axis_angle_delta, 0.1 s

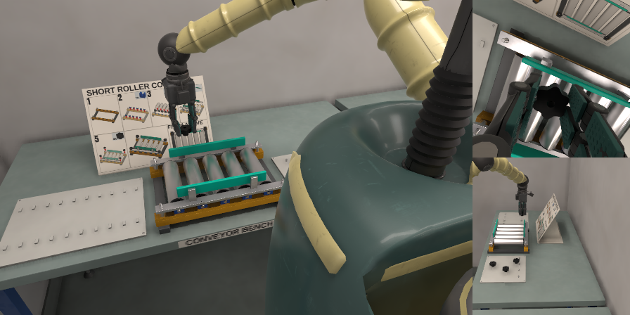R 708 180 196, -1 -1 -100, 9 -100 1, 36. Base. Camera -157 282 659, 79 -24 -56, -31 -95 -2

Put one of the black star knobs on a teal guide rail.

position: 2.4 6.4 -0.8; rotation: 0.02 -0.11 0.99 6.5; gripper: 2.6
base: 0.0 0.0 0.0
